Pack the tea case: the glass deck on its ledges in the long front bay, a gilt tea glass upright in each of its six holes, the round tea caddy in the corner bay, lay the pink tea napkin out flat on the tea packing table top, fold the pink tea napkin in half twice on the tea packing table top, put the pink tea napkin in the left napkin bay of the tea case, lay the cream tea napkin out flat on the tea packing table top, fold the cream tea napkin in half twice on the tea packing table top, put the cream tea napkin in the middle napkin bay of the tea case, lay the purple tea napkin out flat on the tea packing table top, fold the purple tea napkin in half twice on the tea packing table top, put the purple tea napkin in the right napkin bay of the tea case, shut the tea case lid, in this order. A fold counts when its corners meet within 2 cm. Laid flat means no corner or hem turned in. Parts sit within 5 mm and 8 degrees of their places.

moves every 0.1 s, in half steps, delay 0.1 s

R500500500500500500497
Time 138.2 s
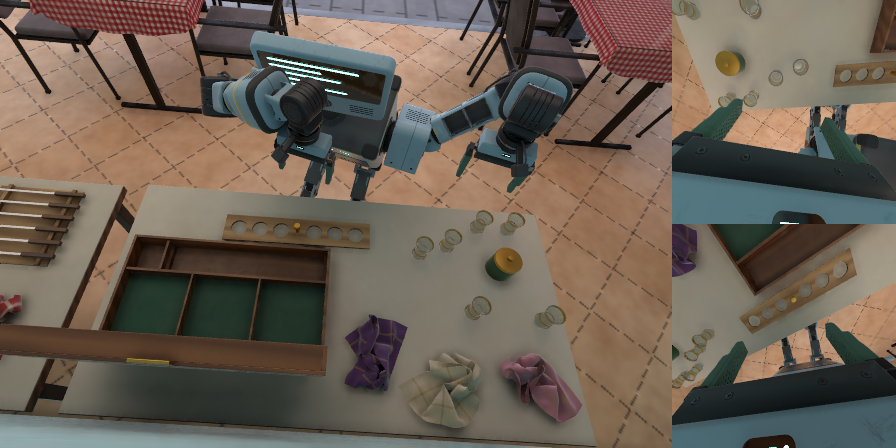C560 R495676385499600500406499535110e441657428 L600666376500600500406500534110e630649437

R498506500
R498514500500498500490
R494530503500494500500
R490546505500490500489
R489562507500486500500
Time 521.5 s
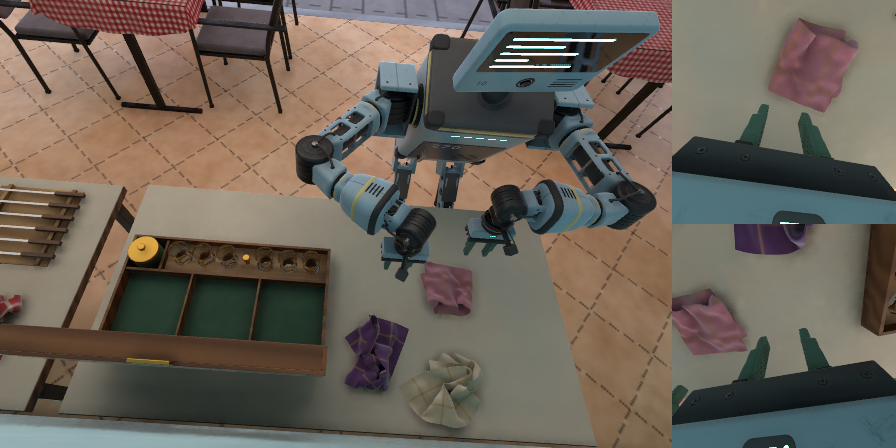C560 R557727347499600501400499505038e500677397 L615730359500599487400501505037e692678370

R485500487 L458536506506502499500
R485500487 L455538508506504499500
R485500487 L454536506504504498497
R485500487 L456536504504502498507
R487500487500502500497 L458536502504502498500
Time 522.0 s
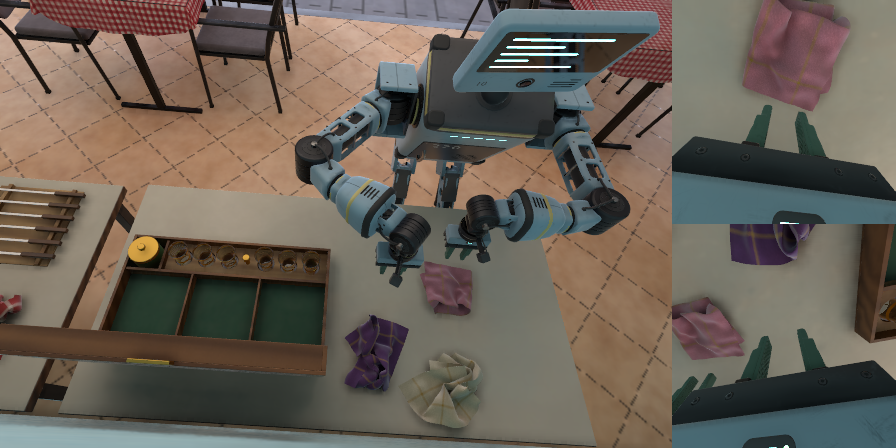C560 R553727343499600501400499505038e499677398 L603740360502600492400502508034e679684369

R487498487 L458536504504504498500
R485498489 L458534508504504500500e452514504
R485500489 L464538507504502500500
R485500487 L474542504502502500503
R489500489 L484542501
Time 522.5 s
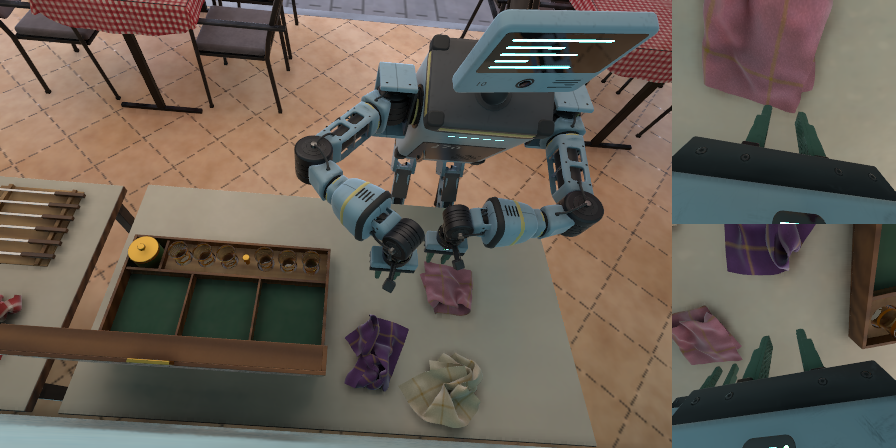C560 R549727340499600501400499506035e499678398 L593750362503600496401504511037e668690370

R491500491500500500503 L492540499500500500495
R493500493 L498530498
R496500496500500500495 L498518500
R498500498 L498508500
L500502500
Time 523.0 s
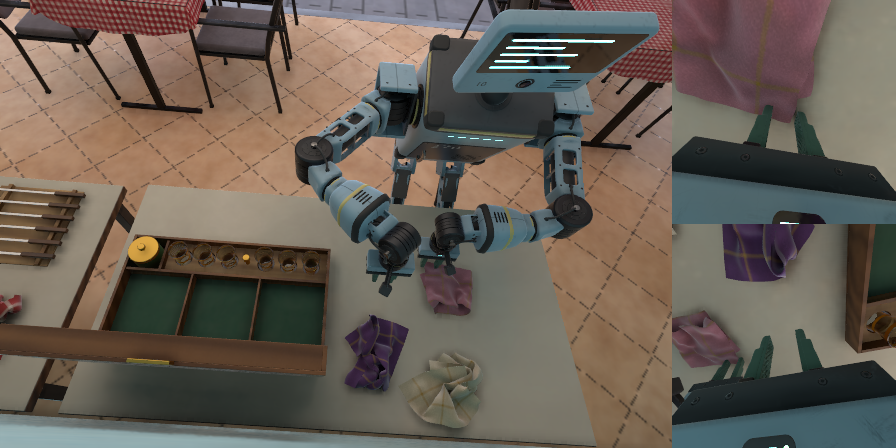C560 R547727338499600501400499506033e499678397 L592757361503600496401504511032e666694371

hold
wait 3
L500502500
L500506500
L498510500
L498510500
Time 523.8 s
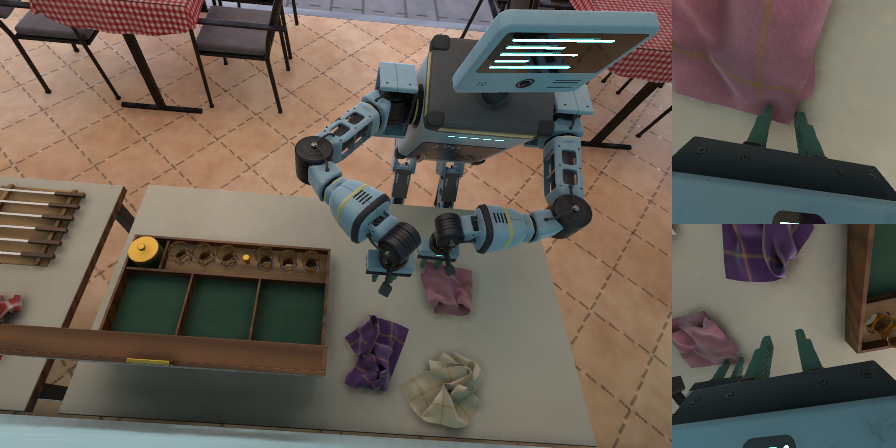C560 R547727338499600501400499506033e499678397 L592758361503600496401504511032e666694371

L500510500
hold
L500508500
L500506500
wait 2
L498504500500500500496
hold
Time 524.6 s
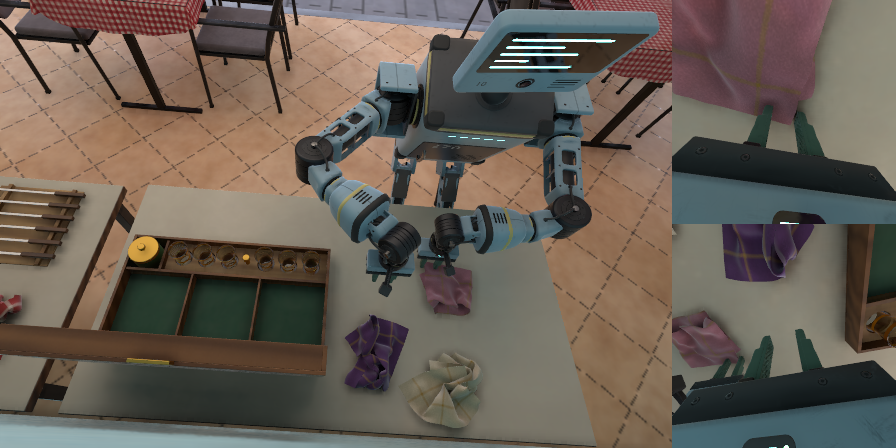C560 R548727338499600501400499506033e499678397 L592758361503600496401503511031e666695371

L500506500
hold
hold
R500500500
hold
hold
hold
hold
L500504500
hold
L500506500
hold
hold
hold
hold
L500504500
hold
L500506500
hold
hold
hold
L500504500
hold
L500506500
hold
hold
hold
hold
L500504500
hold
L500506500
hold
hold
hold
hold
L500504500
hold
L500506500
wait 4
L500504500
hold
L500506500
hold
hold
hold
L500504500500500498492
hold
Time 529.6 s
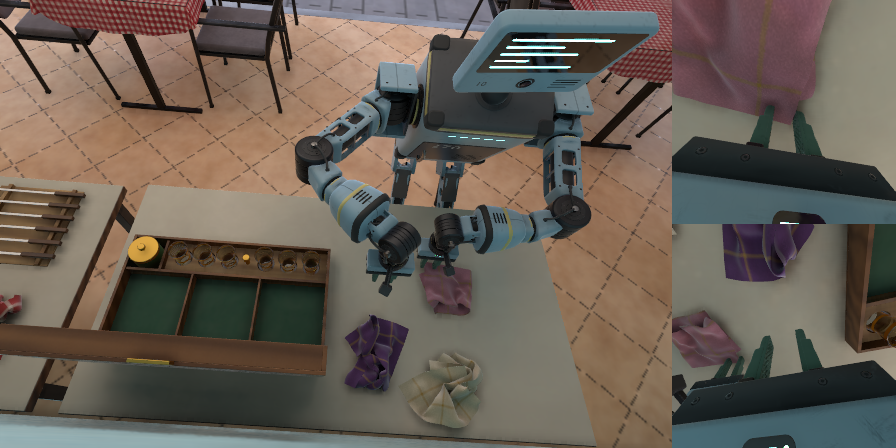C560 R548727338499600501400499506033e499678397 L591758361503600496401504511021e666695371

L502506500
L502506500500500502503
L502506500500500500497
L500506500
hold
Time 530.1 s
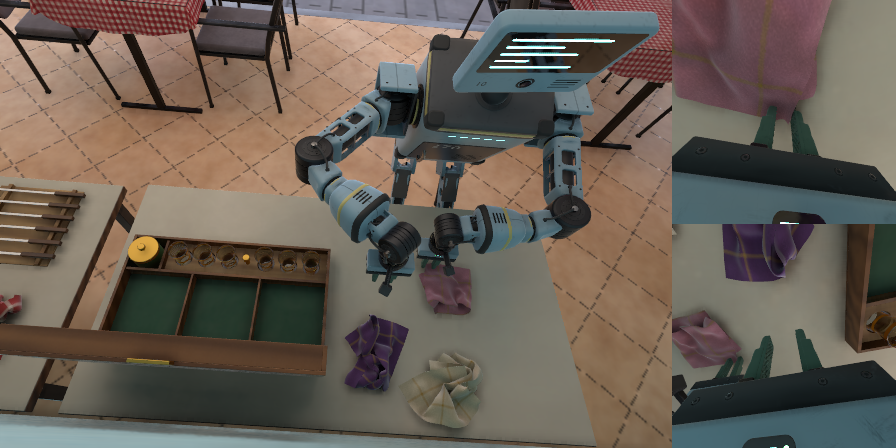C560 R548727338499600501400499506033e499678397 L592758361504600496401504511017e666695371

hold
L500504500500500502495
hold
L500506500
hold
L500506500500500500496
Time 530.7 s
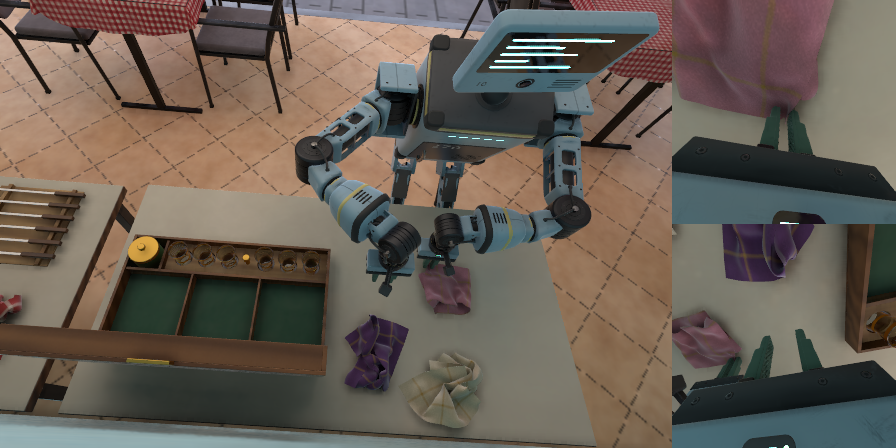C560 R548727338499600501400499506033e499678397 L592758361503600496401503511012e666695371

hold
hold
hold
L500504500500500500497
hold
L498506500500500500506
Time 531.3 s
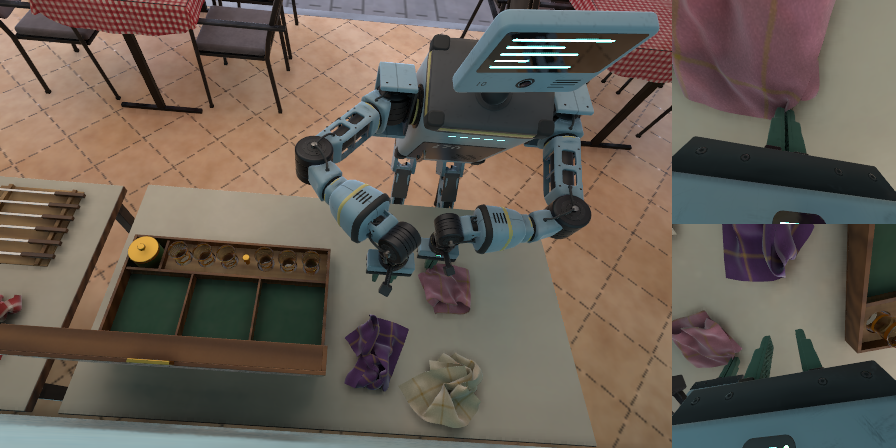C560 R548727338499600501400499506033e499678397 L592758361503600496401504511002e666695371

hold
L500504500500500500495
L502506500
hold
hold
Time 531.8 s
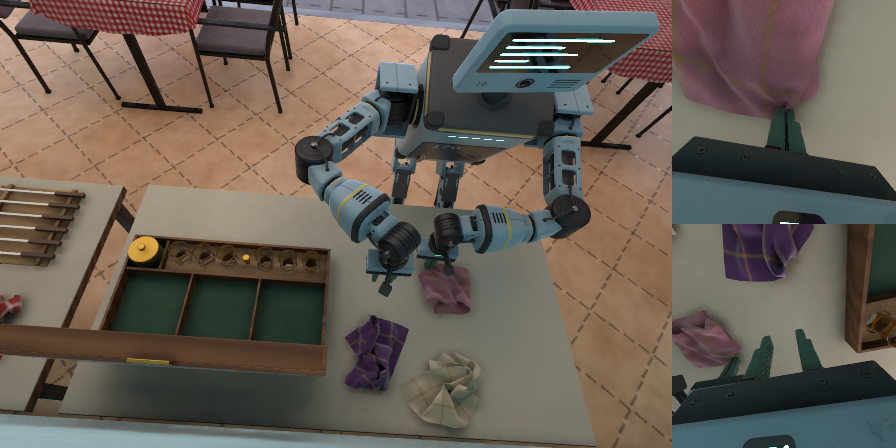C560 R548727338499600501400499506033e499678397 L592758361503600496401504511002e666695371

hold
L500504500
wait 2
L504500500
L506492497
L510478495500500502500
L514466495502502504500
L518460494502504504500
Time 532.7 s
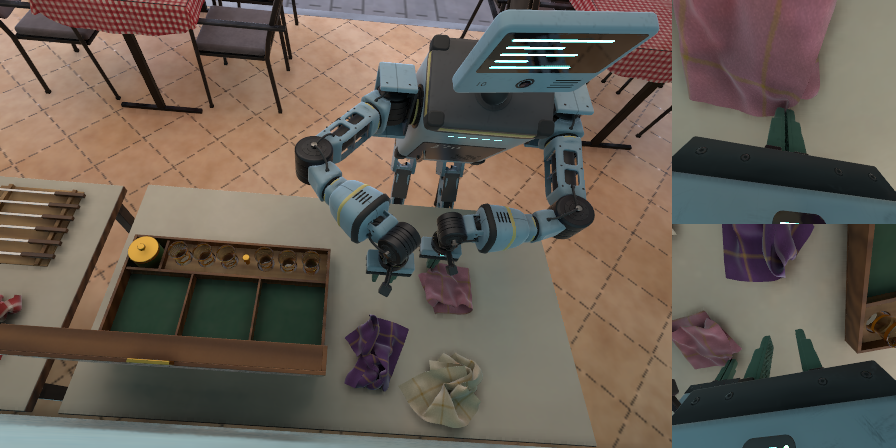C560 R547727338499600501400499506033e499678397 L593755361502600496401503511002e668694371

L521458492500504502500
L527458490498508502500
L533462489498514502500
L539468487498516500500e542476496
L543472484496518500500e544476498
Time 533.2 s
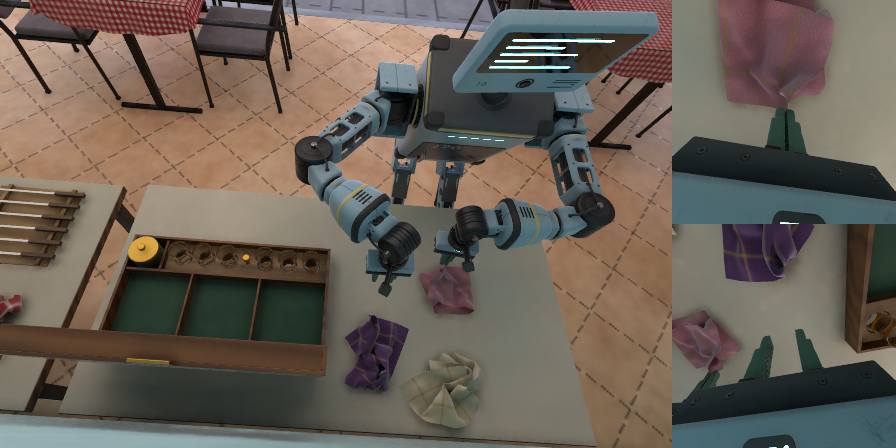C560 R547727338499600501400499506033e499678397 L601744358499600495402500520002e676689369

L543474484496520500500
L543472482496522500500
L543472482496522498500
L545472482496520498500
L543476482498520500500
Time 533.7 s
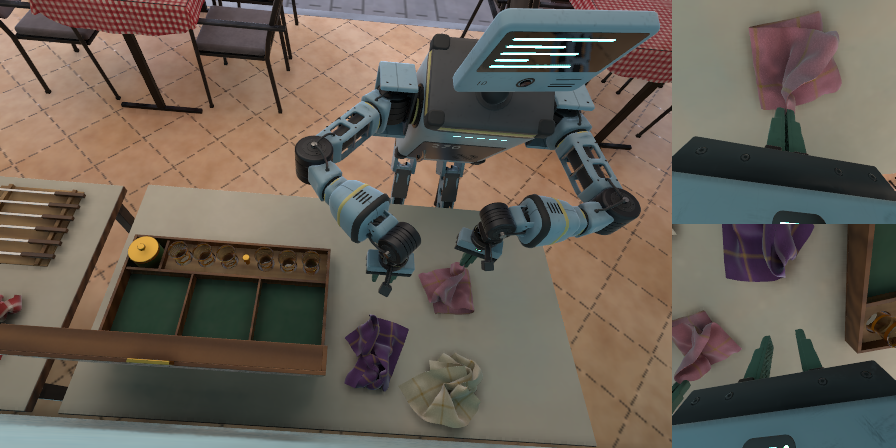C560 R547727338499600501400499506033e499677397 L614736353498600491408502540002e691683370

L543476482496520500500
L541474484496520500500
L537474485496520500500
L535478485496518500500
L531482485498516500500e527482508
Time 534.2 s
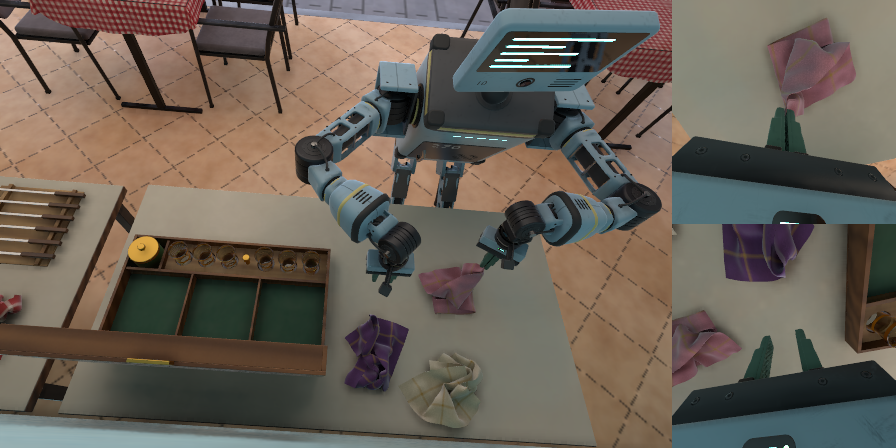C560 R547727338499600501400499506033e499677397 L624729349495599488417503556002e702680372

L523486488498512500500e521486506
L513490493498506500500
hold
hold
hold
